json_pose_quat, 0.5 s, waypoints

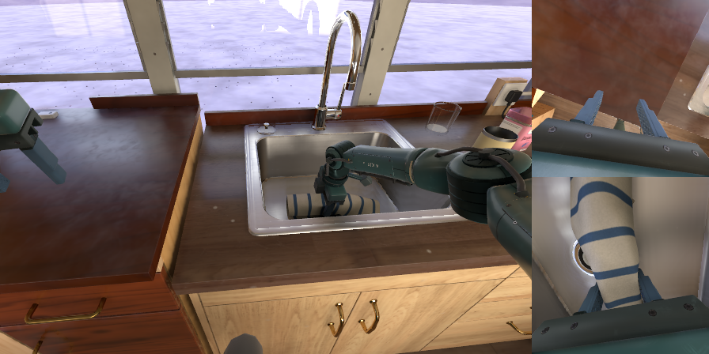R 634 -227 787, 16 1 -99, -99 -1 -16, 50. L 402 302 1114, 24 5 -97, 19 -98 0, 60. Base. Camera 115 -7 1328, 78 -6 -63, -8 -100 0
{"right": {"position": [0.634, -0.227, 0.787], "rotation": [0.060, -0.709, 0.701, -0.054], "gripper": 0.050}, "left": {"position": [0.402, 0.302, 1.114], "rotation": [0.014, -0.988, -0.093, -0.124], "gripper": 0.060}, "base": [0.000, 0.000, 0.000]}

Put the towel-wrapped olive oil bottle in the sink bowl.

{"right": {"position": [0.653, -0.227, 0.765], "rotation": [0.066, -0.708, 0.700, -0.061], "gripper": 0.041}, "left": {"position": [0.401, 0.302, 1.115]}}
